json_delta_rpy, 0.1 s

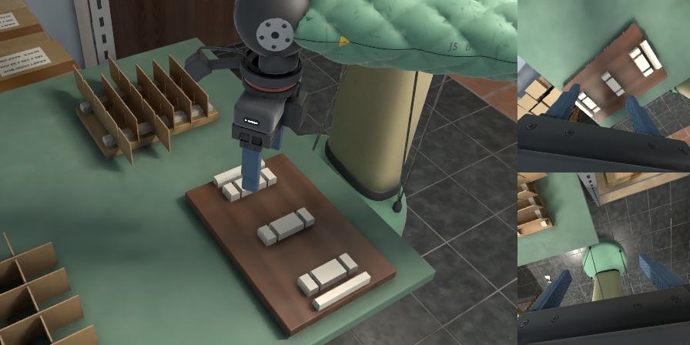R 420 -81 239, 0 0 -100, 0 -100 0, 110. L 582 514 184, 0 -1 -100, -77 -64 0, 75. Camera 887 974 696, -39 -60 -70, -87 50 6

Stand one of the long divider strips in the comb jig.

{"right": {"position": {"x": 0.0, "y": 0.1, "z": 0.0}}, "left": {"position": {"x": 1.4, "y": -11.5, "z": -2.2}, "rotation": {"roll": 0.3, "pitch": -0.1, "yaw": -1.2}, "grip": 0.67}}
